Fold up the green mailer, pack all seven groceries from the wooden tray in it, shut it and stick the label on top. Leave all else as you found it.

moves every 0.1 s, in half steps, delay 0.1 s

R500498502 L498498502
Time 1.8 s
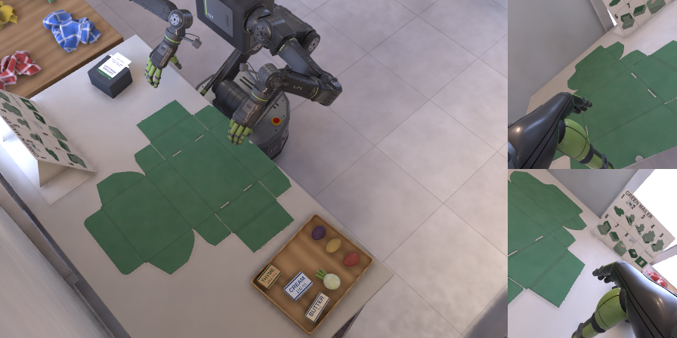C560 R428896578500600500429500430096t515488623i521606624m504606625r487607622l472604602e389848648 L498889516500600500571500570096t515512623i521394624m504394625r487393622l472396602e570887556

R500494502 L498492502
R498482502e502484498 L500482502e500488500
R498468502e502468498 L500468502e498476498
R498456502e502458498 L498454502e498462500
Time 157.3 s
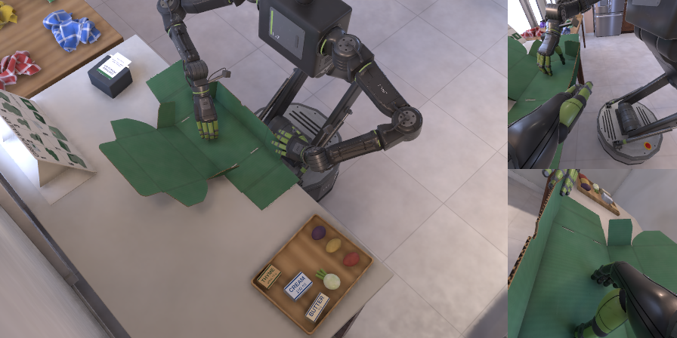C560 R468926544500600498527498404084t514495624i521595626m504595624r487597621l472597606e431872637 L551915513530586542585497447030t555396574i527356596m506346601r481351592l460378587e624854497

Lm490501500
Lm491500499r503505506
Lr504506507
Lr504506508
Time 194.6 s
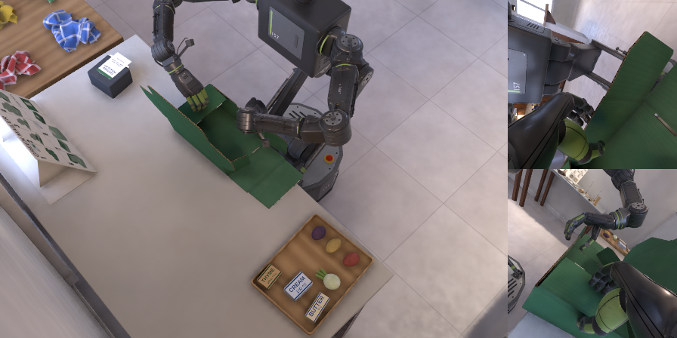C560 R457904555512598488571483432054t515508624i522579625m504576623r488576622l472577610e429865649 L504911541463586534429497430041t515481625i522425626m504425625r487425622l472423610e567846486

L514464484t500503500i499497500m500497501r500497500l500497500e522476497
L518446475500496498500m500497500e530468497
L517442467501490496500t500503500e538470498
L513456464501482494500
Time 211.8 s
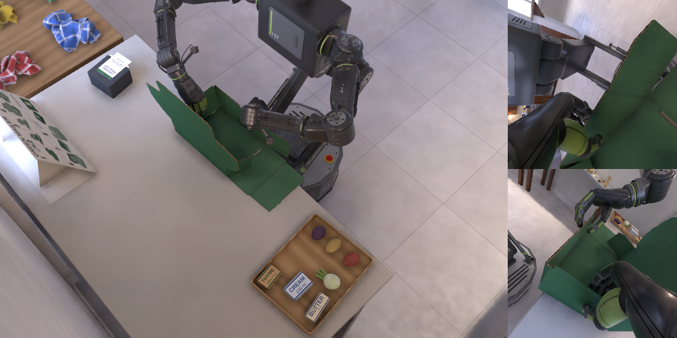C560 R455914557502600498571498429022t515529623i521566624m504568624r487566621l472568609e429865646 L504912541457586528430488430018t515470624i521437625m504436625r488436621l472435609e570845486

Lt501493498i499504499m500502499
Lt500500501i500501501m500503500r500503500l500503500
Lt500498501i500503501m500504501r500504500l500505500
Lt499499501i500502501m500504501r500505500l500505500
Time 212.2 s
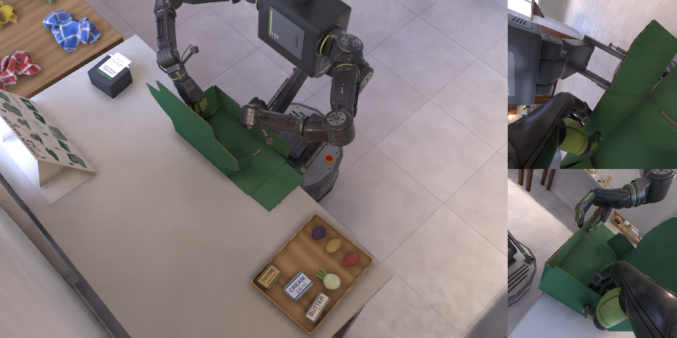C560 R455914557502600498571498429022t515529623i521566624m504568624r487566621l472568609e429865646 L504912541457586528430488430010t516464623i521440625m504439625r488438621l472436609e570845486

Lt500497500i500505500m500505500r500505500l500505500
Lt500495500i500506500m500506500r500505500l500505500
Li500506500m500506500r500505500l500505500
Lt500496500i500501499m500500499r500501500l500505500
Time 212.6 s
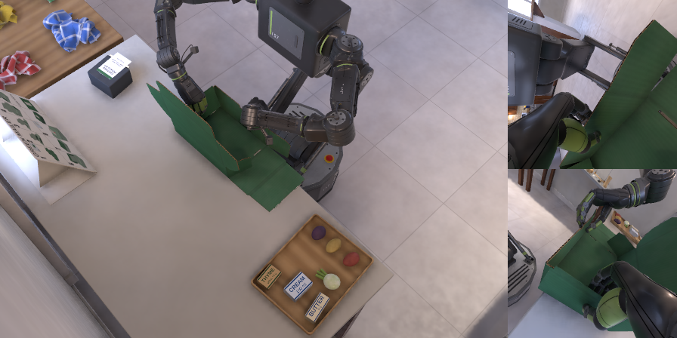C560 R455914557502600498571498429022t515529623i521566624m504568624r487566621l472568609e429865646 L504912541458586528430489430004t515463624i521444626m504444626r488444622l472443609e570845486

Lt500496500i500502499m500502499l500504500
Lt502481492i499512495m500506496r500503499l500505500
Lt504467482i498521491m500512495r501505498
Lt506459472i498527486m501515492r501507497
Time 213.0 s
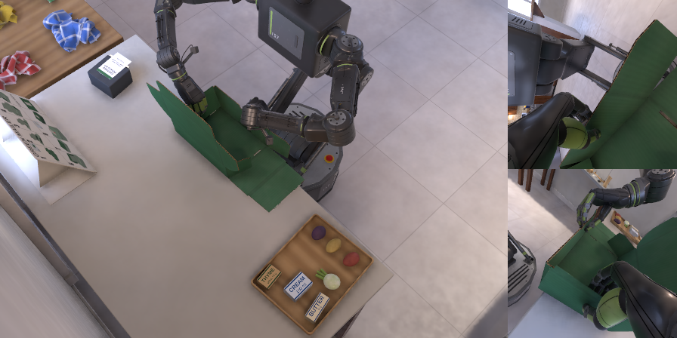C560 R455914557502600498571498429022t515529623i521566624m504568624r487566621l472568609e429865646 L504912541458586528430488430000t515459625i521445626m504445626r488445622l472448609e570845486

Lt506460474r501507497
Lt506460474
hold
Rt503525491i500488497m500496499
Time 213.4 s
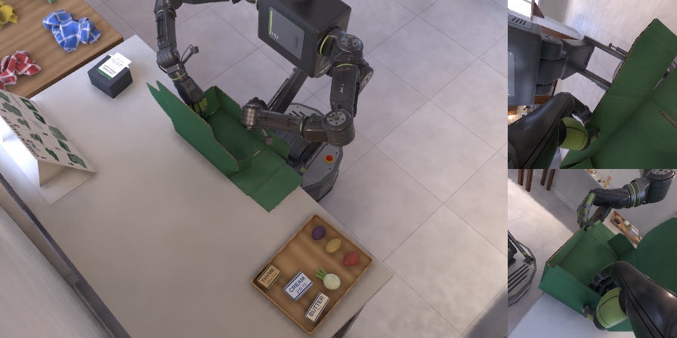C560 R455914557502600498571498429022t515530623i521566624m504567624r487566621l472568609e429865646 L504912541458586528430488430000t516458624i521447625m507446625r488446621l472451609e570845486

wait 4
L502498500
hold
hold
R502504502
R502494502t502518495i499491498m500497500r500498500
R502494502t501506498i500497499m500499499r500499500
Rt500498500i500500499m500500499r500501500l500501500
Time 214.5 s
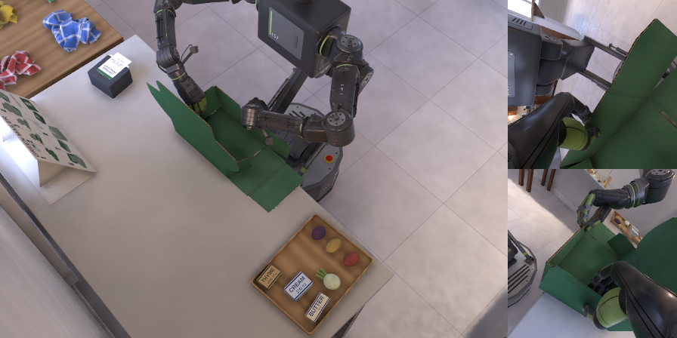C560 R455914557502600499571498430023t515530623i521568625m504568624r487567621l472568609e429865646 L504912541458586528430489430000t516458624i521447625m507446625r488446621l472451609e570845486

Rt500497500i500502500m500502500r500502500l500503500
Ri500501500m500502500
Rm500501500
R500498502
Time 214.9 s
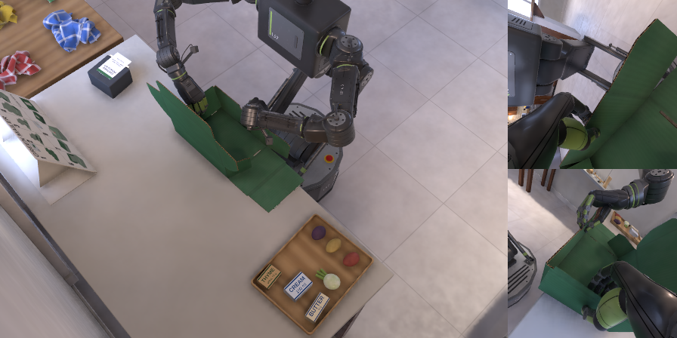C560 R455913557502600499571498430029t515527623i521570625m504571624r487569621l472571609e429864647 L504912541458586528430488430000t516458624i521447625m507446625r488446621l472451609e570845486

Rr500500499 L500498498504498497500
Ri500498500 L497496496509498493500
L495496495511500490500
L495498495509500491500t507460474i498525487m498515492r501508496
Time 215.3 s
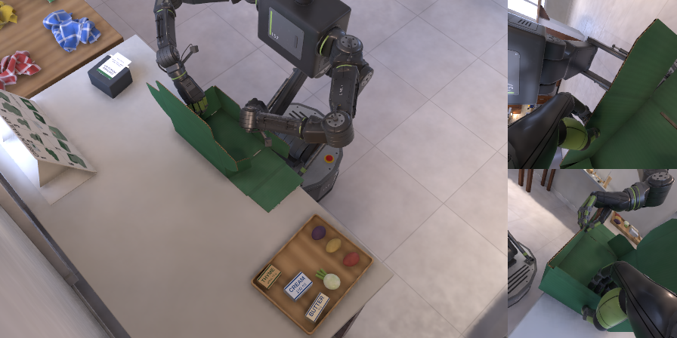C560 R455913557502600499571498429029t515527623i521571625m504571624r487569620l472571609e429864647 L504912541461586532430494429000t515458624i521447625m507446625r488446622l472451609e569846486

Ri501498499 L495498495507498493500
Ri501497499 L497498494507498495500
Lm500513494
hold
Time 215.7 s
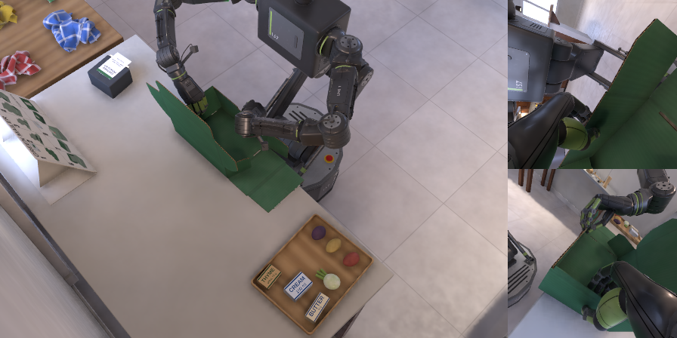C560 R455913557502600499571498429029t515527623i522570624m504571624r487569620l472571609e429864647 L503912540465586537429501429000t515458624i521447625m504446625r488446621l472451609e567848486

hold
R502500502t500501501i499502501m501491501r501497501l500495500
R502502500
R504508497i499502501m500503501l500495500
R504516497t500505499i500497499m500499499r500498500l500499500
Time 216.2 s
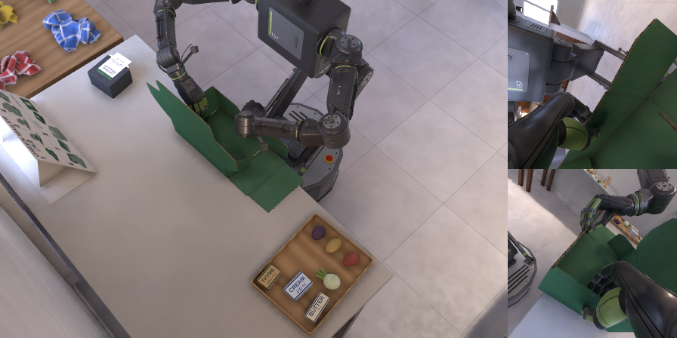C560 R455914556502600498571498429028t515526624i521572625m504566626r488566621l472567609e429865647 L503912540465586537429501429000t515458624i521447625m504446626r488446621l472451609e567848486

R505520495t502524492i500487497m500495498
R505518493t505539483i499478494m500487496r500496499
R505514495t506542479i499479493m500487495r500494498
Rt506539480i499481493m500487495r500493498l500499500
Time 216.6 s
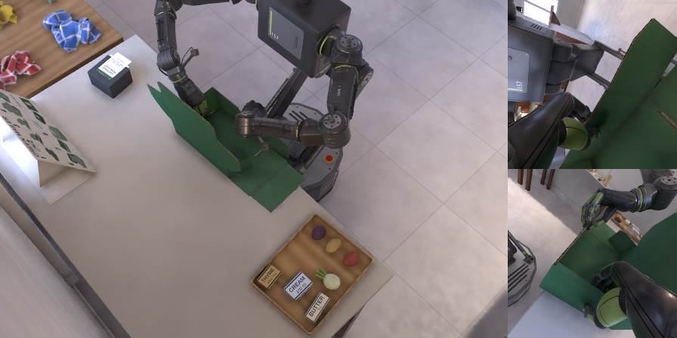C560 R455917556501600499571498429017t514532622i521564624m504565625r488565621l472567609e429866646 L503912540465586537429501429000t516458624i521447626m504446626r488446621l472451609e567848486

R510506498i500482493m501487495l500498500
Rt507534482i500482493r501493498
Rt507533484i500483494
Rt506531485i499485494m500489496
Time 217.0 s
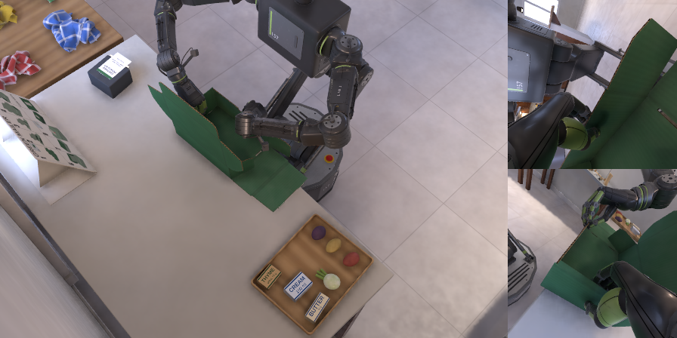C560 R455917556501600499571498429013t514535621i521563624m504564624r488564621l472565609e429866645 L504912540466586537429502429000t516458623i521447626m504446626r488447621l472451609e567848486

Rt506532485i499484494
R508508499500498500500t507534483
R506514501t507535482i499483493m501489495 L496498503500500500500
R504518501502496500500
R504522501t507534483r500494498
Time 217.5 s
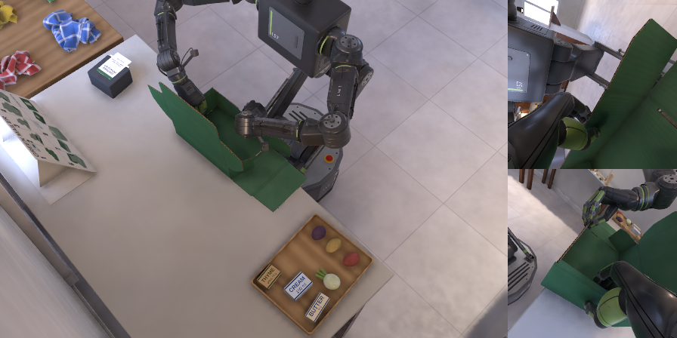C560 R455917556501600499571499430012t514536621i521562624m504563624r488563621l472565609e429866645 L504912540466587537429502430000t516458623i521447626m504447626r488447621l472451609e567848486

R502526502502498500500t506534482r500496499
R500528502502498502500
R500528502
R500526502
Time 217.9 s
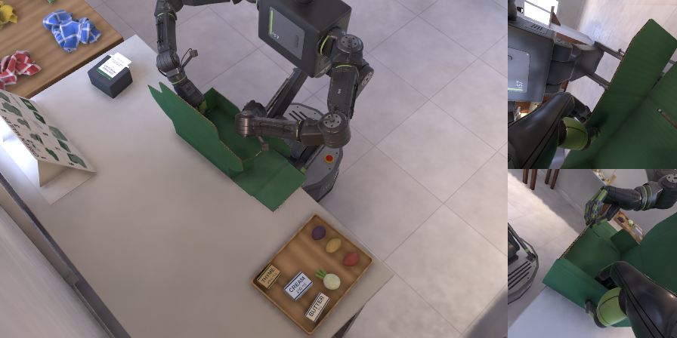C560 R454918556500600499573500431010t515537621i521562623m504562623r488562620l472565609e429867645 L504912540466587536429502430000t516458624i521447626m504447626r488447621l472451609e567848486

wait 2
R506530499
R510532496
R510532496
Lt503469483i498520491m500510495r501505498
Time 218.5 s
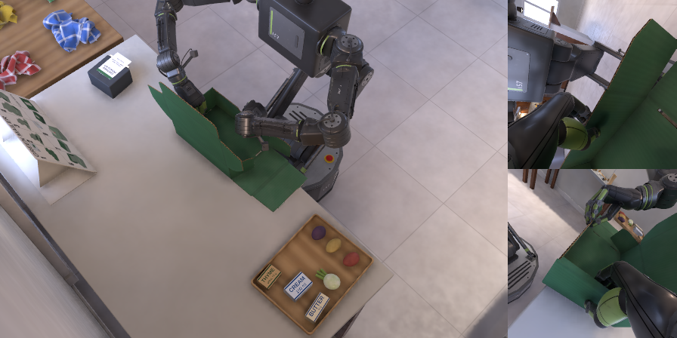C560 R455918556500600499573500431009t515537621i520561623m504561623r488561620l472565609e429867645 L504912540466587536429502430000t516458624i521447626m504447626r488447621l472451609e567848486

Lt501489496i499507498m500503499r500502499
L498496500t500501500i500499500m500499500r500499500l500499500
L500494498t500503500i501497500m500497500r500497500l500496500
L499492496t500504500i500494500m500495500r500495500l500495500
Lt499517500i500483500m501483499r500483500l500479500e504490499
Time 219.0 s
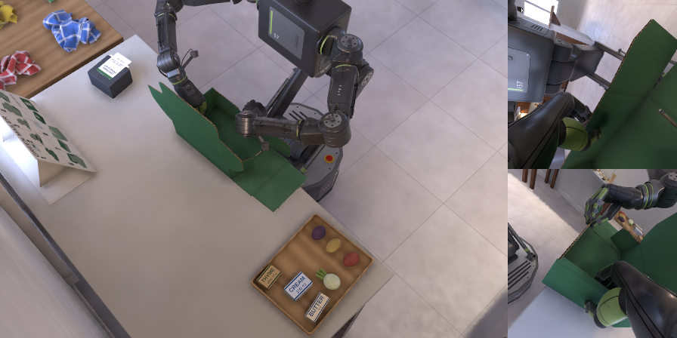C560 R455918556500600499573500431009t515536621i520560622m504561622r488561620l472565609e429867644 L504912540466587536429502429001t516461624i521445626m504445626r488445621l472450609e567848486

L501498496t499521500i500479499m501485499l500476500
Lt499517500i500485499m500485499
Lr500492500l501490499
Lt500502500
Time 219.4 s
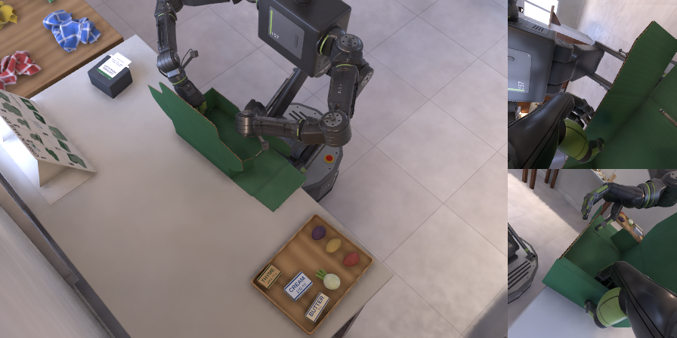C560 R455918556500600499573499431009t515536621i520560622m504561622r488561620l472565609e429867644 L504911540465586536429502429037t515480624i521426625m505429625r488429621l472426609e568847486

hold
Ll500499500
L501502494
hold
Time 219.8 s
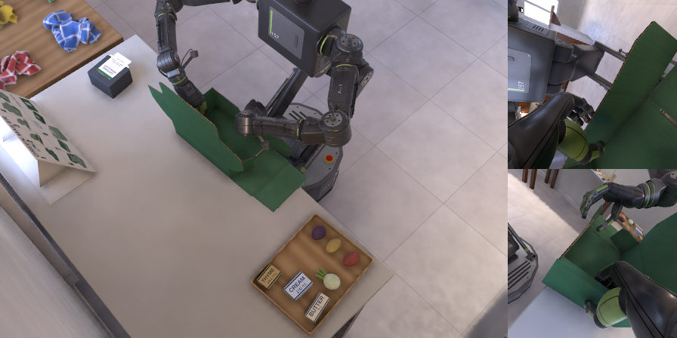C560 R455918556500600499573499431009t515536621i520560622m504560622r488561620l472565609e429867644 L504911540465586536429502429042t515482624i521425625m504425625r488425621l472423609e568847486

hold
L500500498
hold
L503490493t500501500i500499500m500499500r500499500l500499500
L512472488
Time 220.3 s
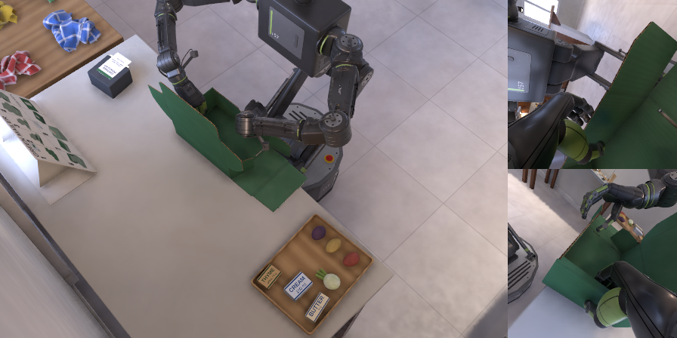C560 R455919556500600499573500431009t515536621i520560622m504560622r488561620l472565609e429867644 L504911539466586536429502429042t515482624i521425625m504425625r488425621l472422609e568847486

L519452477500496500500t500503500i500498500m500497500r500497500l500497500e532470497
Re501508494 L523440466500490498500e544466497
L518448461501480496500i500498500e548476497
L508470460501472494500e542486498
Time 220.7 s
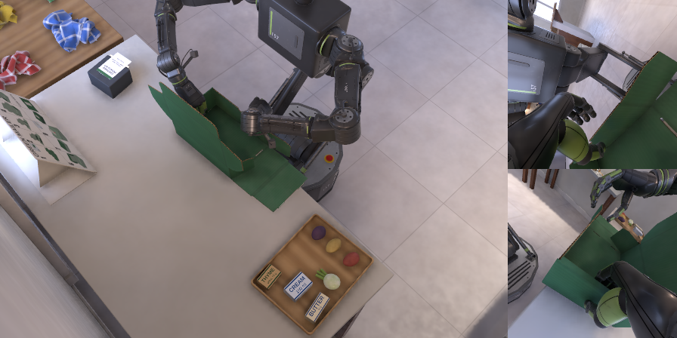C560 R455919556500600499573500431009t515536621i520560622m504560622r488561620l472565609e429867644 L508901534464587534433502426046t515484624i521423625m504422625r488422621l472420609e574842486

L502486461501468494500t500501500i500498500m500499500r500499501l500499500e536494498
Rt506533482i500484495m500491498r500497500l501497500 L498490464499466494500e534498499
L496490464499466494500t500502500m500499500r500499500l500499500e533494501
L497492466499466494500t500501500r500499500e531494501
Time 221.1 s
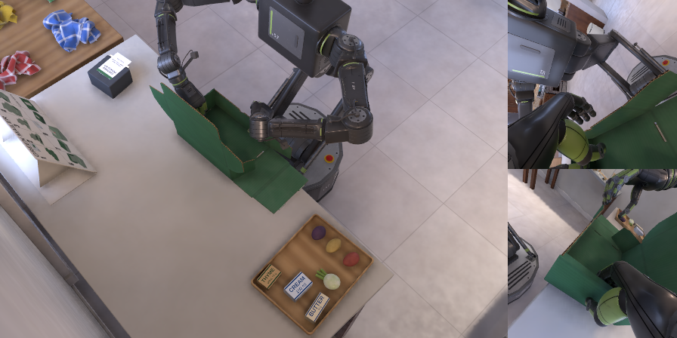C560 R455919555500600499573500431003t515541620i521559622m504559622r488560620l472563609e429866644 L508897526461589525453504412048t515485624i521421625m504421625r488421622l472419609e583840485

Rr500497499l500499500 L496492464499464494500t500501500i500499500m500499500l500499500e531496501
L496490464501464494500t500501500r500499500e529494502
L498496464501466494500e527496504
L499498466499466494500e525496504
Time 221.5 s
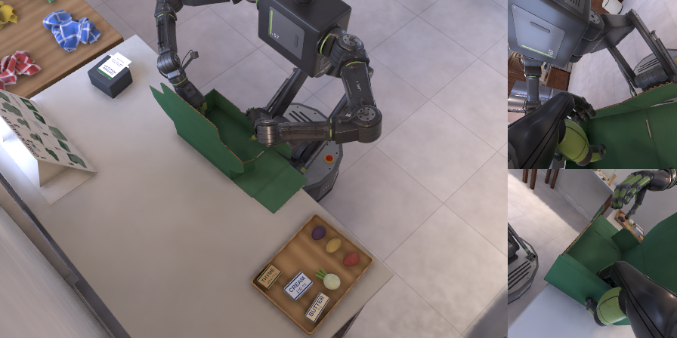C560 R455919555500600499573500431003t516541620i522558623m504559623r488559620l473562609e429866644 L507896518460590515479506403051t515486624i521420625m504420625r487420622l472418609e589839486

L497502466499466494500e525498502
L494502464499466494500
L496506464499466494500
L497506466499466494500
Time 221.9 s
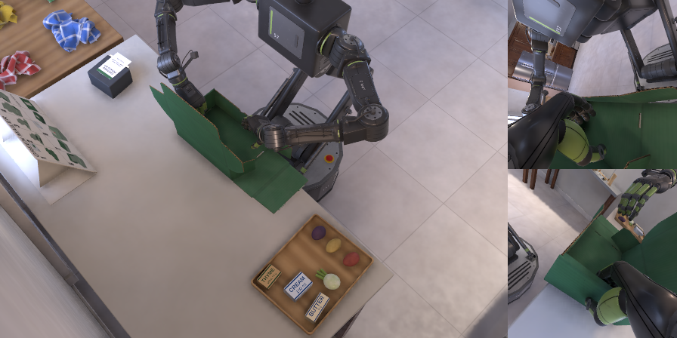C560 R455919555500600499573500431003t516541620i522558623m504559623r488559620l473562609e429866644 L506896510462592504504506400051t515486624i521420625m504420625r487419622l472418609e594838486

L497504466501466494500
L495504466501466494500
L495508466499464494500e513492504
L493516467499466494500e507490503
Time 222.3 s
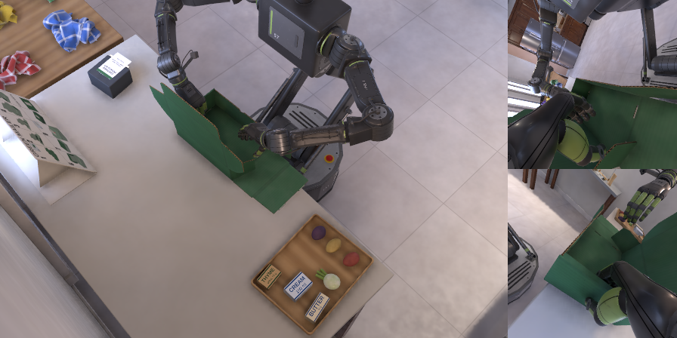C560 R455919555500600499573500431003t516541620i522558623m504559623r488559620l473562609e429866644 L506897502467594495530506405051t515486624i521420625m504420625r487419622l472418609e598839487

L487534470499472496500t500496500i500501500r500502500l500501500
L478558477499484496500t501491499i499504500m500502500
L479566485500494498500t500496500i499502500m500501500l500502500
L484550490t501490499i500506500m500503500
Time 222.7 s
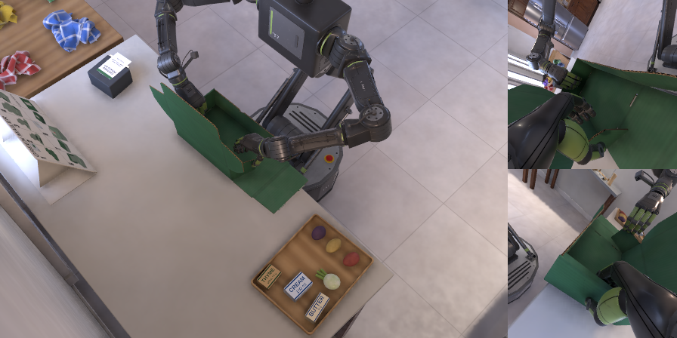C560 R455919555500600499573500431003t516541620i522558623m504559623r488559620l473562609e429866644 L503907497471595490546504411044t515481624i521422625m504421625r487421622l472419609e596839487

L493526495t499504500i500499500m500501500
L498510498i500499500
Lt499506501
hold
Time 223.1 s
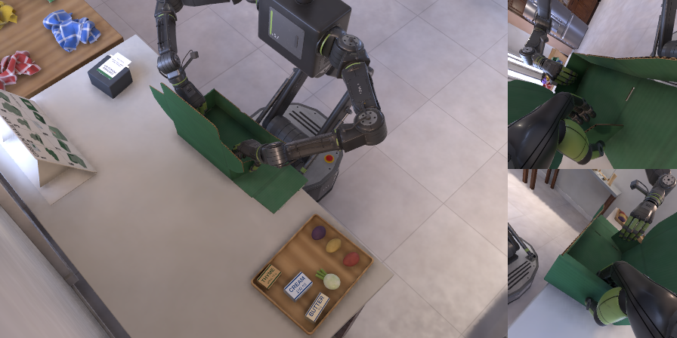C560 R455919555500600499573500431003t516541620i522558623m504559623r488559620l473562609e429866644 L501912496471595489546504412045t515483624i521423625m504423625r488421622l472420609e593843486

Lt500489500i500512500m500511500r500512500l500513500
Lt500488500
Lt500488500i500512500m500512500r500512500l501513500
Lt501496500i500502500m500501500l501504500
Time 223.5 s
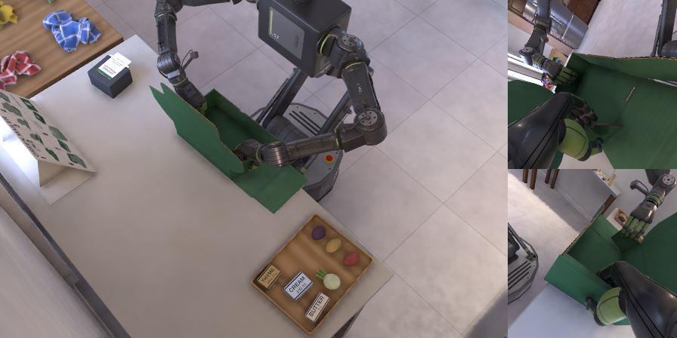C560 R455919555500600499573500431003t516541620i522558623m504559623r488559620l473562609e429866644 L501912496471595489546504411027t515474624i521433625m504432625r487432622l472431609e593843486

Lt502482495i500509498m500504499r500505500l501503500
Lt500496499i500503500m500501500r500503500l500501500
Lt501482494i500511497m500506498
Lt503474488i499516494m500510497
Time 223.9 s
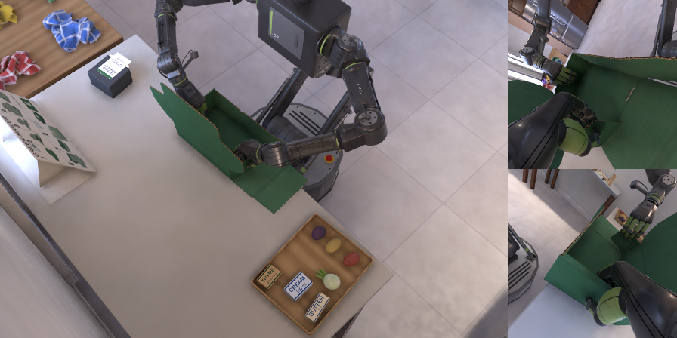C560 R455919555500600499573500431003t516541620i522558623m504559623r488559620l473562609e429866644 L501912496471595489546504411010t516463622i521439625m504436625r487437622l473435609e593843486

Lt503473487i499516494m501510497
Lt502484493i500511496m500506499r500505500l500506500
Lt503481490i500516493m500504499
Lt504475485i500520491m500506498r500505500
